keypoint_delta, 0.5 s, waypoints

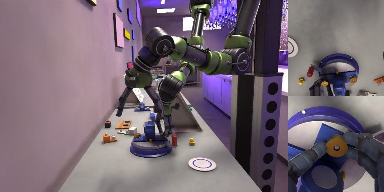R 76 342 925, 0 100 0, 48 0 -88, 21, tips 0 -20 145, 12 18 146, -12 19 146. L -20 182 683, 0 100 0, -96 0 28, 126, tips 0 75 145, 12 -74 147, -12 -74 147. Base. Camera 415, -1 18 98, 100 4 0

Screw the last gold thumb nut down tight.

R500499499517500490484500511t500509497i500494498m500494498 L500500500500500500500500500 B500500500
